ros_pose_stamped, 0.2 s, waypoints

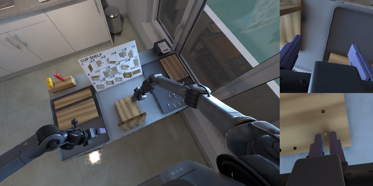R 472 -82 37, 0 58 -81, 100 0 1, 16. L 313 215 212, 0 -21 -98, 1 98 -21, 94. Base. Camera 209 -21 959, 30 -13 -94, -40 -92 0
right_pose: {position: {x: 0.4716, y: -0.0823, z: 0.0365}, orientation: {x: -0.672, y: -0.675, z: -0.217, w: 0.213}}
right_gripper: {position: 0.0164}
left_pose: {position: {x: 0.3129, y: 0.2146, z: 0.2116}, orientation: {x: 0.005, y: 0.994, z: -0.106, w: 0.002}}
left_gripper: {position: 0.0940}
base: {forward: 0.0000, left: 0.0000, turn_left: 0.000}

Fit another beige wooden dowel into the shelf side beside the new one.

right_pose: {position: {x: 0.4717, y: -0.0835, z: 0.0399}, orientation: {x: -0.672, y: -0.676, z: -0.215, w: 0.212}}
right_gripper: {position: 0.0214}
left_pose: {position: {x: 0.3129, y: 0.2143, z: 0.2116}, orientation: {x: 0.005, y: 0.994, z: -0.106, w: 0.002}}
base: {forward: 0.0001, left: 0.0001, turn_left: 0.000}
